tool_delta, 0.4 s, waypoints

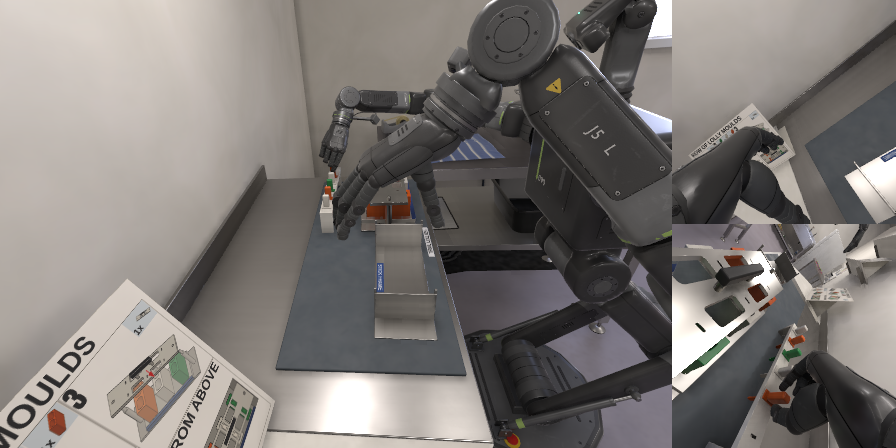R -43 431 1008, -34 94 2, -8 -1 -100, 11, tips 15 28 125, 15 65 126, 6 44 74, -10 41 66, -21 39 60. L 53 232 364, 0 100 0, 100 0 -8, 96, tips 15 12 123, 21 -106 124, 4 -106 125, -13 -107 122, -28 -104 102. Base. Camera 534, -4 54 84, 100 8 0

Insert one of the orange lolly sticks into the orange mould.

R499500500500500500489t500508500i502488500m500500500r500501499l500500500 L501501500500500500500 B499501500
